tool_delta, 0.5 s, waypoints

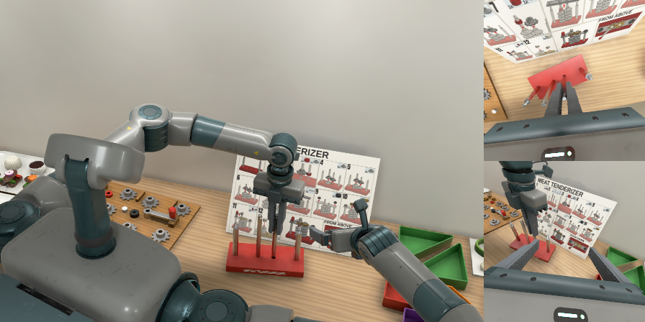R 270 941 1074, -14 54 83, 99 0 17, 128. L 119 1031 1178, 0 100 0, 94 0 -35, 12. Base. Camera 1169, 1 57 82, 100 -2 0

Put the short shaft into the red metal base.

R500500500 L500500504500500500488 B500500500
